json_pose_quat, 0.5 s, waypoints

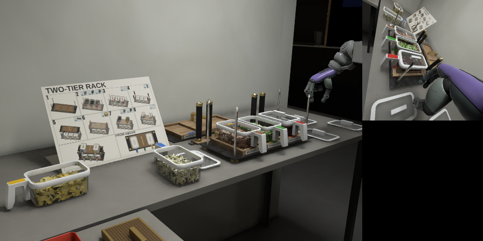R 752 -57 967, 1 0 -100, 36 93 1, 32, tips 15 25 122, 24 71 123, 6 71 123, -9 32 78, -18 32 70. Base. Camera -539 804 1274, 94 -20 -27, -21 -98 0
{"arm": {"position": [0.752, -0.057, 0.967], "rotation": [0.003, 0.181, 0.984, 0.002], "gripper": 0.032, "thumb": [0.015, 0.025, 0.122], "index": [0.024, 0.071, 0.123], "middle": [0.006, 0.071, 0.123], "ring": [-0.009, 0.032, 0.078], "little": [-0.018, 0.032, 0.070]}, "base": [0.000, 0.000, 0.000]}

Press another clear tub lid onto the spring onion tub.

{"arm": {"position": [0.752, -0.075, 0.886], "rotation": [-0.002, -0.115, 0.993, 0.002], "ring": [-0.009, 0.031, 0.077], "little": [-0.018, 0.032, 0.071]}}
